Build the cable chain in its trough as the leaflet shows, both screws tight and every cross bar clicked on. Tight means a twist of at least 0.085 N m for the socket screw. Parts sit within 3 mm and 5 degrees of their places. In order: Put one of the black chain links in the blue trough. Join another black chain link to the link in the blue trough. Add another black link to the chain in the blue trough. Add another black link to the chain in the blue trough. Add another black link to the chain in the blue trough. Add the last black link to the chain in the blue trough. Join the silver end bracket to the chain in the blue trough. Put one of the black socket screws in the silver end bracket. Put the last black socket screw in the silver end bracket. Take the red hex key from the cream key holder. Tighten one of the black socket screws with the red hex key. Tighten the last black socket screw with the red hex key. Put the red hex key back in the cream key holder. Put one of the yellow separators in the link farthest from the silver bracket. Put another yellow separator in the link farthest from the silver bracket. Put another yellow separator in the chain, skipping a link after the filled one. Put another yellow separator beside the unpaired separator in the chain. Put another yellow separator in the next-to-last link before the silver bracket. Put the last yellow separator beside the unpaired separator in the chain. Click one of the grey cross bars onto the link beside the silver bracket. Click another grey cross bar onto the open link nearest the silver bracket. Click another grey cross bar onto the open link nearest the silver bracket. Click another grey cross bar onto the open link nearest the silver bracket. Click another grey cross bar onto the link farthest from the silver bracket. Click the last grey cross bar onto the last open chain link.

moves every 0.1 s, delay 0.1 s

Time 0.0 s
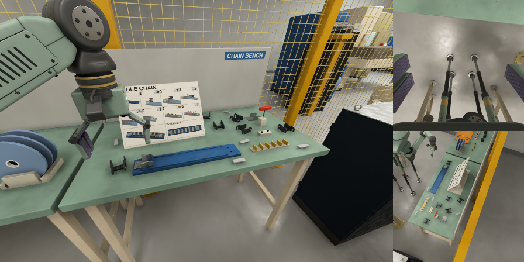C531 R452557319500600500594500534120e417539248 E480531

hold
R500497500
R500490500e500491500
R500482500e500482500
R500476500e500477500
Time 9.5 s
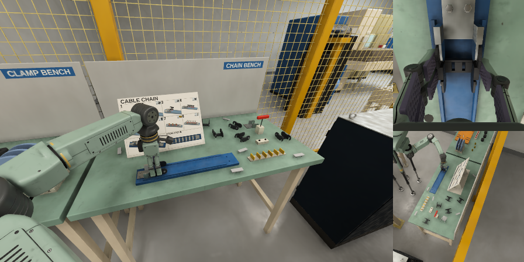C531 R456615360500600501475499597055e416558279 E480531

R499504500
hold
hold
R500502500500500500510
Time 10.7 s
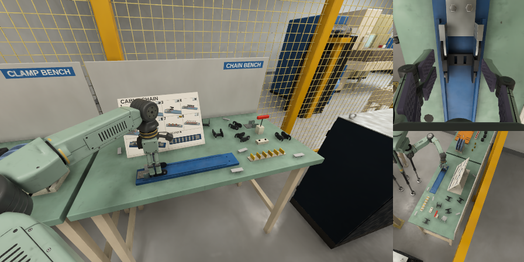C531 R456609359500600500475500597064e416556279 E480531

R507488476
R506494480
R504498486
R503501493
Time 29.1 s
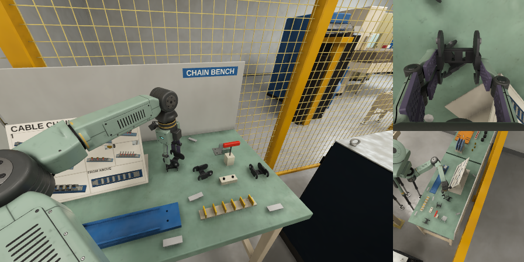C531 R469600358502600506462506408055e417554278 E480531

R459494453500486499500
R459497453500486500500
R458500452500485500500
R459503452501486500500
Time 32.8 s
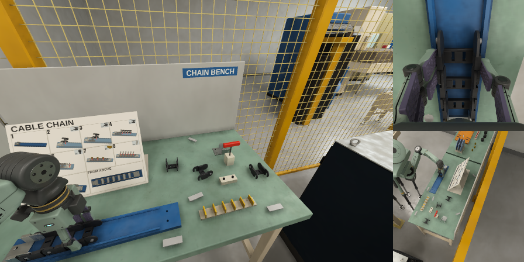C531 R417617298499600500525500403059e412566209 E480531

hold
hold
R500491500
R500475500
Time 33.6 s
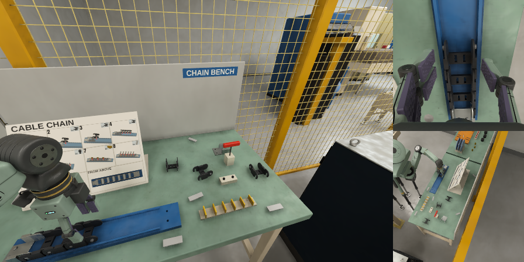C531 R427606302499600500514500401064e412560214 E480531

R560496525500518500500
R561497525500519499500
R561498525500519499503
R562499525500519499500
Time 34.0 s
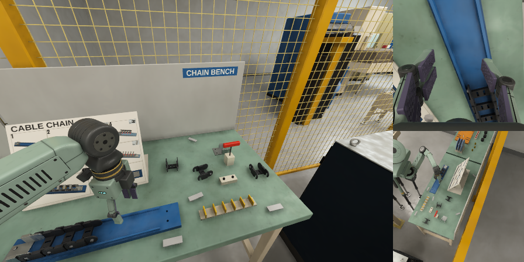C531 R450605312499600500490500401064e410556229 E480531

R562500525500519499500e504490562
R562500525500519499500e509494567
R562501526500518499500e511507573
R562501526501519499500e518509574
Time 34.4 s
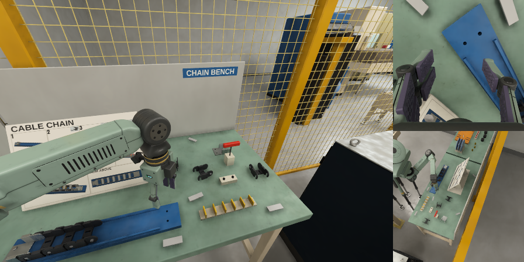C531 R476604323499600500463499407067e412551256 E480531

R563502526501519499500e527501569
R562502525500519499500e534495562
R562502526500519499503e540496559
R560502526501518499500e544498554
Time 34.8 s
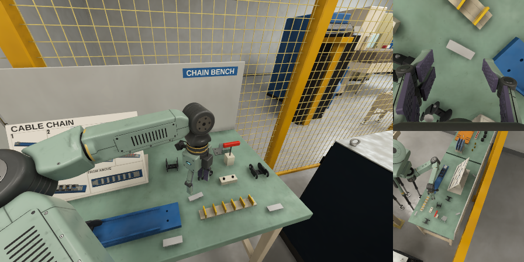C531 R503605334499600499438499422067e423551287 E480531

R561502525501518499500e547500550
R561503525501519499500e550503546
R561504526501519499500e553505541
R561504526501519499500e554507536
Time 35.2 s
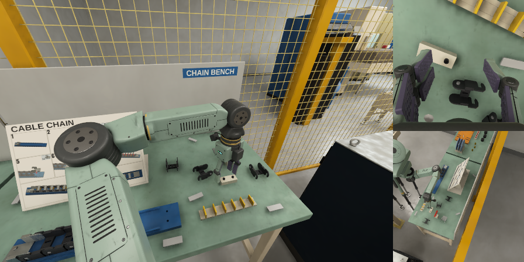C531 R530606344499600499418499442070e444551309 E480531

R561505526501518499500e557509532
R562506526501519499500
R555507524501517500500
R546507520501514499500
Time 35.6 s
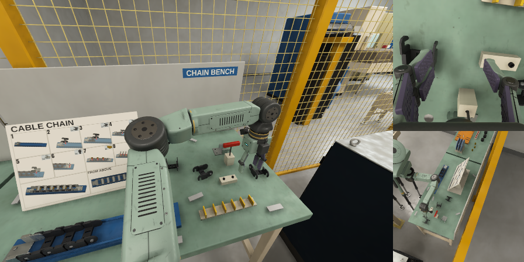C531 R556608355499600499406499467070e469555324 E480531

R535509516502511499500
R520511510502506499500
R509509506501503499500
hold
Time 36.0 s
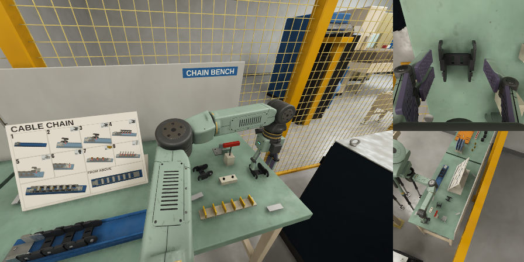C531 R569612360499600499402499480070e485558328 E480531

hold
hold
hold
R499502501
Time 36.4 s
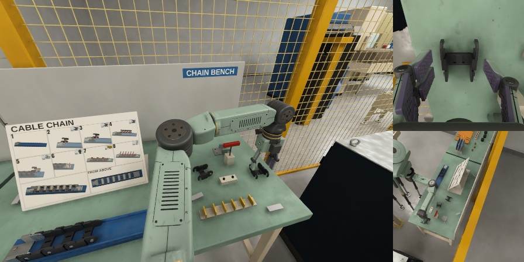C531 R569613361500600500402500481070e485559328 E480531

R499505502
R499510501
R499513500
R500513500
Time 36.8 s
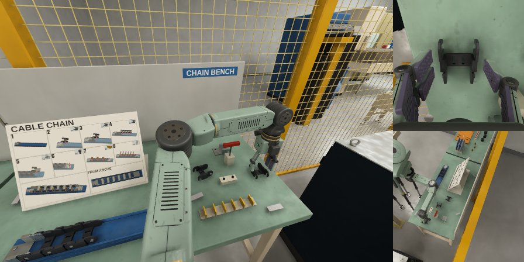C531 R569616361500600500402500481070e485560329 E480531

R500510500
R500506500
R500504500500500500475
hold
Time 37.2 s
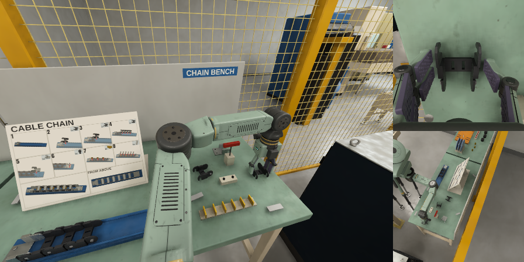C531 R569619361500600500402500481070e485562329 E480531

hold
hold
hold
hold
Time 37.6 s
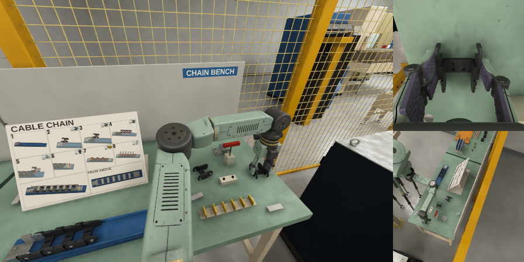C531 R569620361500600500402500481056e485562329 E480531

R500498500
R500489500
R497480499500501500500
R484479493500505501500
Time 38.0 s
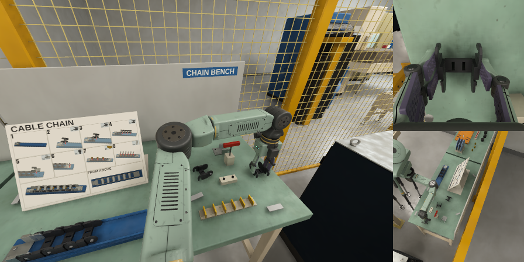C531 R569617361500600500402500481055e485561329 E480531

R469485487500509501500
R455489481500514501500
R446490477499517502500e448498485
R441491475499518502500e445501481
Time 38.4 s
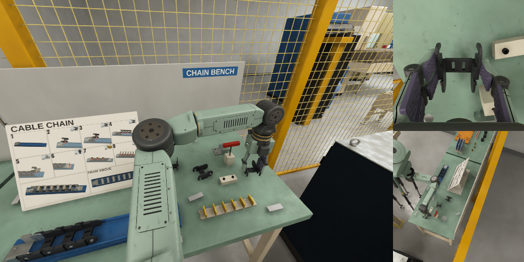C531 R554610355499600501400499497055e472557325 E480531

R440493474499518502500e443502476
R441494474499518502500e448503473
R440494474499519503500e448505469
R441494474499518503500e450508466
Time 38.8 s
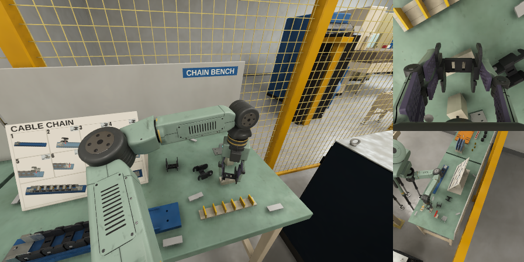C531 R528607343497600502403497524055e448557315 E480531

R441495474499518502500e451507460
R439496474500519502500e453498449
R441496475500518502500e457497444
R441496475500518502500e461497438
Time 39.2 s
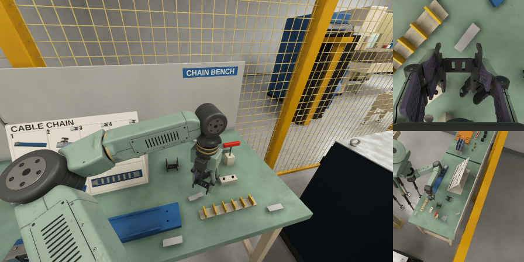C531 R503605332495600504414494550055e426559297 E480531

R441496475500518502500e466496432
R441497474500518502500e471501429
R441497474500519501500e478503425
R440498474500519501500e484506422
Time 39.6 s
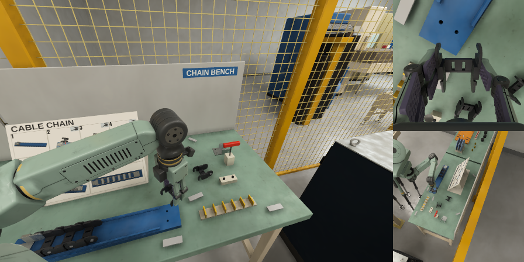C531 R477603321495600506430492571055e411559268 E480531

R440498474501518501500e493506423
R441499475501518502500e500504424
R442500475501518502500e508501427
R446501477501517501500e509510440
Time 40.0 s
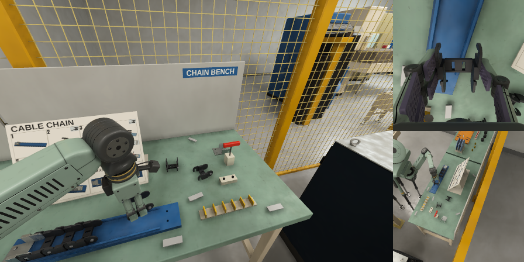C531 R448603308496599510456489589055e408562225 E480531

R453501480501514501500e509512454
R460503483500512501500e510506463
R469505486500510501500e508507473
R482508493e503509486
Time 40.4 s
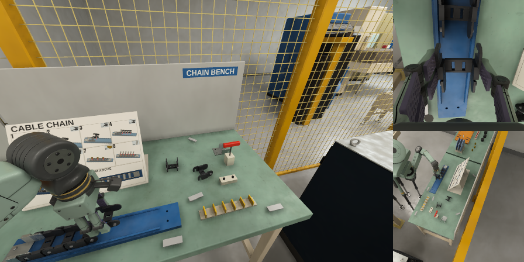C531 R432604301497599511472488595055e411566211 E480531

R493510498500502501500e500508495
R499507500e500502498
R500502500500500500500e500501499
hold
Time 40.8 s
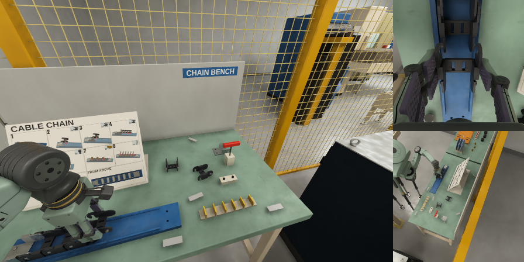C531 R429607300497599512476488596055e412569208 E480531

hold
R500502500
R500504501500500501500
R500505501
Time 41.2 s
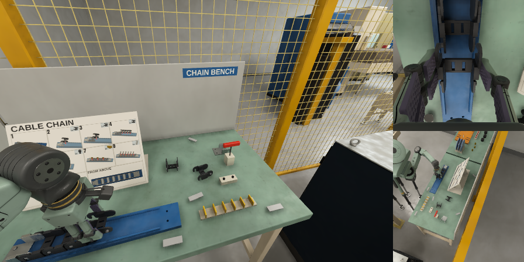C531 R429607300497599512475488596055e412569208 E480531

R500505502
R500504502
R499504503
R499506502497500499500
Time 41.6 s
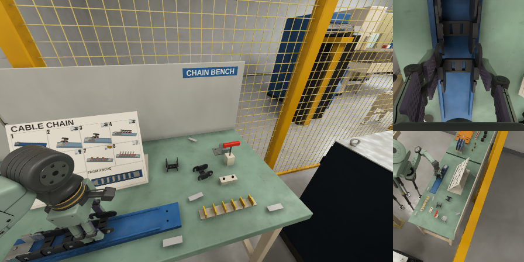C531 R429609301496599512476488596055e412570208 E480531

R500509501494500499500
R500512501493500498500
R500513501493500498500
R500511500495500499500
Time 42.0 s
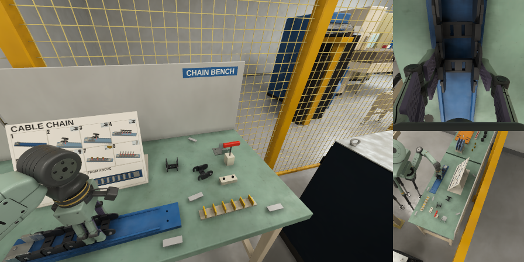C531 R429614302499600503475497597055e410569212 E480531

R500508500
R500504500
hold
hold
R500501500500500500510
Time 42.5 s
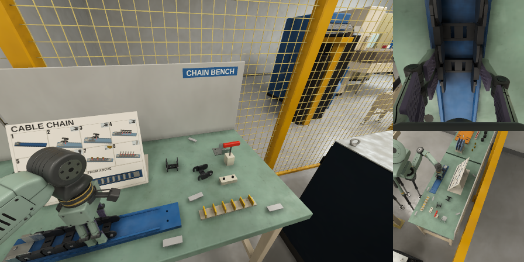C531 R429616302499600500475500597055e409569215 E480531

R500501500500500500509
hold
hold
hold
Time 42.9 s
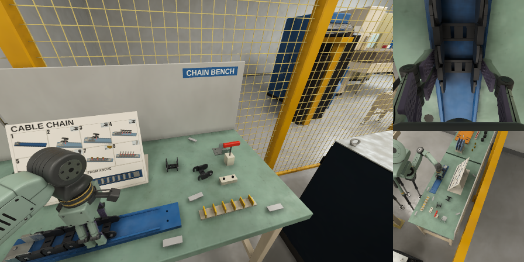C531 R429617302499600500475500597064e409569215 E480531

hold
R500491500
R500475500e506475499
R507471505e508463504
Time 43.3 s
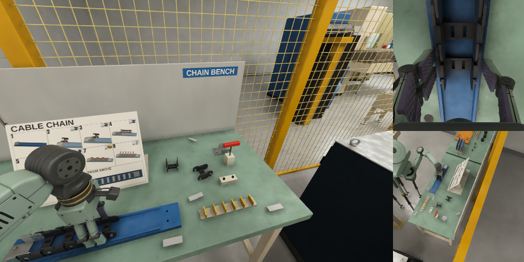C531 R429614302499600500476500597064e410569215 E480531

R518478514500498500500e504469517
R531489524500497500500
R541494533500497500500
R546496536500497500503
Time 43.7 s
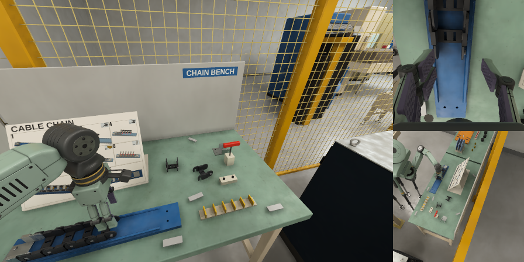C531 R439605309499600500473500596064e411556222 E480531

R548498537500497499500e497495559
R549499537500497499504e499500562
R549501537501497499500e503504564
R548502537501496500500e508505564
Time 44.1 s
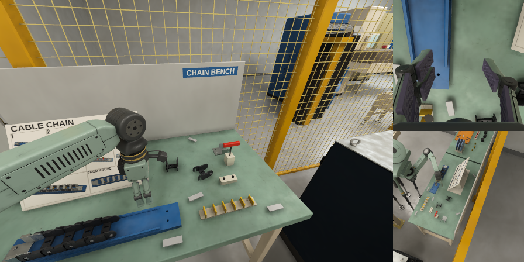C531 R460604325499600499468501595068e411551247 E480531

R548503537501496500500e515501562
R548504537501497499500e520499558
R549504538501497499500e522509560
R547506536501497500500e526510556
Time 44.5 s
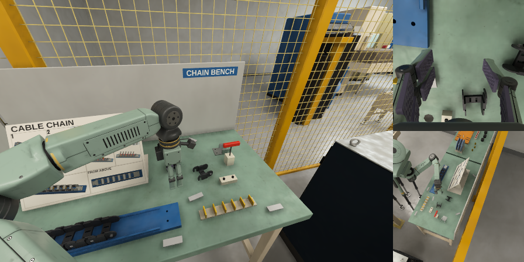C531 R484606344500600500462500593068e419553281 E480531

R546508535501497500500
R541508532501497499500
R535508527501497499500
R524510519
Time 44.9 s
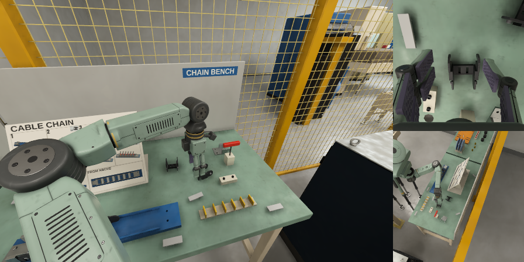C531 R500609356500600499459501591068e429554297 E480531

R512511511501499500500
R504509504
hold
hold
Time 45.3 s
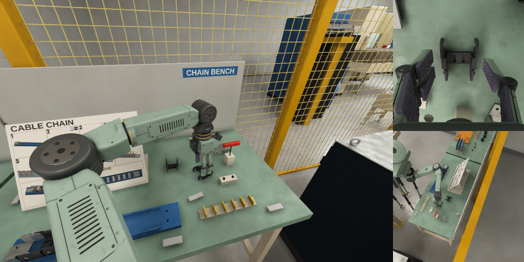C531 R505612360500600500457500590068e435555304 E480531

hold
R500500501
R500501501
R499503501
R499507501
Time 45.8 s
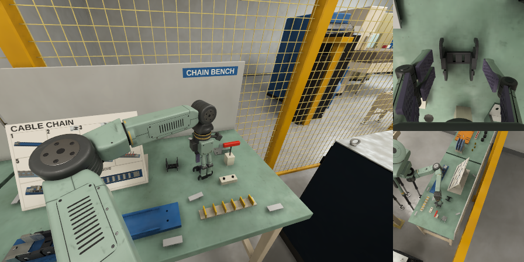C531 R505613360500600500457500590068e435555304 E480531

R500511501
R500513500
R500511499
R500508500
